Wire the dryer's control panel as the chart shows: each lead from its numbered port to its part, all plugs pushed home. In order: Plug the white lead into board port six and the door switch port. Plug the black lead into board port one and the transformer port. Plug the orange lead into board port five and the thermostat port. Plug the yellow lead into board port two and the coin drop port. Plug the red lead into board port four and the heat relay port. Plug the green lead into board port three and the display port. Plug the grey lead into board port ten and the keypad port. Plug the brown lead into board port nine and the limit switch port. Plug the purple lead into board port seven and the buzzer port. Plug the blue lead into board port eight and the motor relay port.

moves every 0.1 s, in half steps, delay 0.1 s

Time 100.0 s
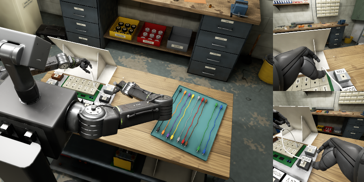C548 R482765488439578514529505595018t512518604i513560606m506536562r492534555l482533550e535695402 L441754519559580493487500401018t513482604i513439605m505464562r492467555l482467550e347715459

R509484501498500488500t500501500i500497500 L476472505t500498500i500503500
R514476504497500482500t500502500i500496499 L464460507501500502500t501492498i501508498m500500499r500500499l501500499
R520468504494500475500t501510498i501489497m500500498r500500498l500500499 L452450507504504511500t500498500i500503500m500500501r500499500l501500500
R526462504492498469500t500501500i500498500m499500500r499500500l500499500 L444448503505506522500t501493498i501508498m500500499r500499499l500500499e464450513
R529458506493498464500i499504501m500500501r500500501l500500501 L445454498506510532500t499503501i499497501m500500501r500500501l500500501
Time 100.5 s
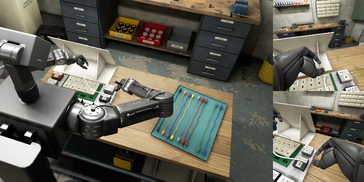C548 R485761489447584513530505595003t513527603i514549604m506536561r492534555l482533549e536691403 L435748521557582493486501401007t513475604i513447605m505464562r492466555l483467549e343712460

R529456506493498463500r500500501l500500501 L450462493507512537500
R529454506493498463500 L455470489509512541500i499495501
R529454506493498463500e493446523 L458474486509512541500
R531454507493500463500i500501500 L458476486509512541500t500501500
R532456509493500463500 L457478484507512542500
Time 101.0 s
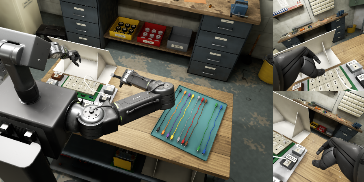C548 R491753491470595508530502596011t513523604i513555605m506537563r492533556l482533550e536681406 L425742519534594494479502402011t512477604i513444605m505464563r492466556l482467550e338703462

R528460508492500467500 L462480486505512538500
R525466505493498471500 L469484487506510532500
R518474503495498478500 L476488491505508524500
R511484501497500484500 L483490493503506516500
R506490500 L490494495501502510500
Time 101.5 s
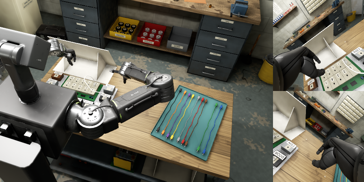C548 R497746492489599503529500596011t513523604i513556605m506537563r492533556l482533550e534674409 L418739518512599497472501404011t512478604i513444605m505464563r492466556l482467550e337698463

R504494499499500496500
hold
R499498498
hold
hold
B500499500
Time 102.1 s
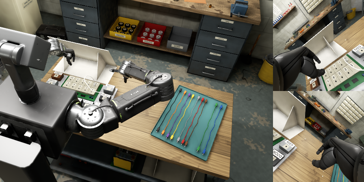C548 R498746492492600503529500596011t513523604i513556605m506537563r492533556l482533550e534673410 L417738517508600497471500404011t512478604i513444605m505464563r492466556l482467550e337697464

B499495500
B498488500
B498482500
B497477500
B496471500
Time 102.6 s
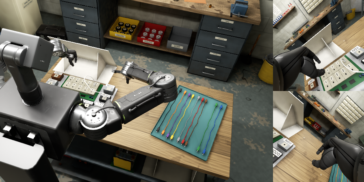C548 R503746490492600503529500596011t513523604i513556605m506537563r492533556l482533550e538673408 L421739515509600497471500404011t512478604i513444605m505464563r492466556l482467550e341697462

B496465500
B496460500
B494456500
B493451500
B493447499
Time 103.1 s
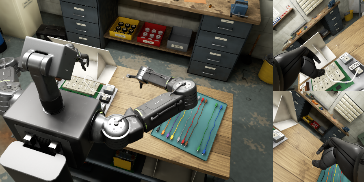C548 R522746481492600502529500596011t513523604i513556605m506537563r492533556l482533550e556673400 L441739506509600497471500404011t512478604i513444605m505464563r492466556l482467550e359697454

B493443499
B493440500
B493437500
B492435500
B491434500
